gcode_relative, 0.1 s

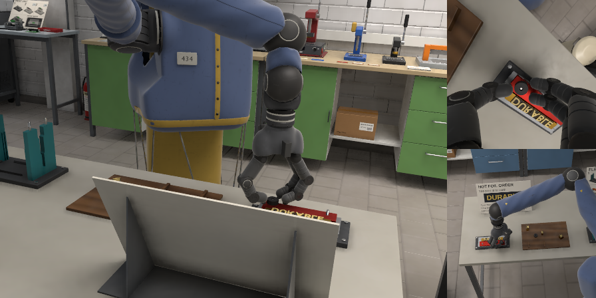R 788 27 920, 0 0 -100, -4 100 0, 28, tips 0 -27 159, 15 24 160, -15 24 160. Base. Camera 1599 -322 1358, -90 26 -35, 26 97 4

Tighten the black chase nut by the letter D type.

G91 G1 X0.0 Y0.0 Z0.0 A0.0 B0.0 C10.1 S28.2
